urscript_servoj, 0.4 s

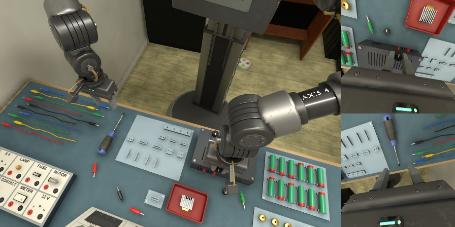R joints 100 23 -117 92 -67 8 -32, 556 -202 152, 0 0 -100, 20 -98 0, 52. L joints 95 26 -119 91 -63 4 -14, 554 234 106, 1 0 -100, 20 -98 0, 21. Torso joints 787. Base. Camera 777 200 719, -45 -28 -85, -50 86 -2
servoj([1.7515, 0.3972, -2.0405, 1.6114, -1.1649, 0.1483, -0.5615]) # right
rq_move(133) # right
servoj([1.6661, 0.4583, -2.0698, 1.5833, -1.1082, 0.0756, -0.2424]) # left
rq_move(206) # left
set_torso([0.787])
set_base([0.000, 0.000, 0.0000])

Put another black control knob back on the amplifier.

servoj([1.6629, 0.5246, -2.0426, 1.8384, -1.1358, -0.0337, -0.0775]) # left
rq_move(255) # left
set_base([0.000, 0.000, -0.0001])
